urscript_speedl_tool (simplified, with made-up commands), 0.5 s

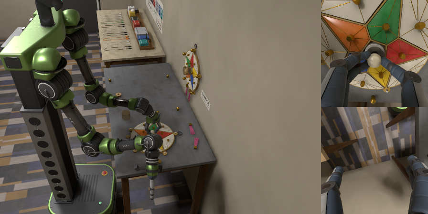R 0 1137 767, 0 100 0, -4 0 100, 126, tips 0 -75 146, 12 74 147, -12 74 147. L -5 1249 1237, -1 100 -2, 99 1 15, 19, tips 0 20 145, 12 -16 146, -12 -16 147. Base. Camera 2110, 2 64 77, 100 -4 0

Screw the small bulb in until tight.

right: speedl(in_tool([0.000, 0.000, 0.000, 0.00, 0.00, 0.00]), a=5)
right: rq_move(0)
right: set_thumb([0.000, 0.000, 0.000])
right: set_index([0.000, 0.000, 0.000])
right: set_middle([0.000, 0.000, 0.000])
left: speedl(in_tool([0.000, 0.000, 0.000, 0.00, 0.00, 0.00]), a=5)
left: rq_move(194)
left: set_thumb([0.000, 0.025, 0.004])
left: set_index([0.000, -0.018, 0.003])
left: set_middle([0.000, -0.023, 0.003])
set_base([0.000, 0.000, 0.000])
